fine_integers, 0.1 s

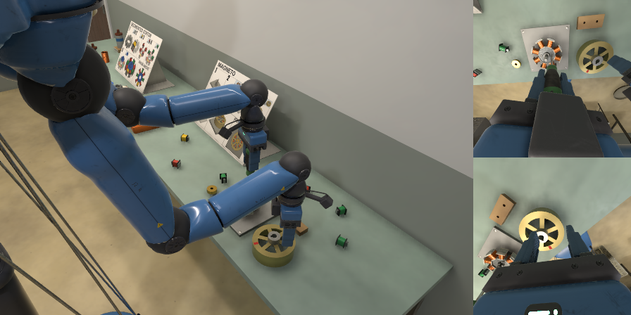R 475 -363 113, 0 0 -100, -77 -63 1, 55. L 554 -173 211, 0 0 -100, -48 -88 0, 30. Base. Camera -109 -683 836, 62 53 -59, 65 -76 1
47474,-36252,11257,28339,-13411,-31,5469,55411,-17266,21060,-30436,7717,-43,2984,0,0,0

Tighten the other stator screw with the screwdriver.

47464,-36244,11261,28339,-13411,-30,5469,55476,-17181,21130,-31375,882,-25,38,6,11,-2
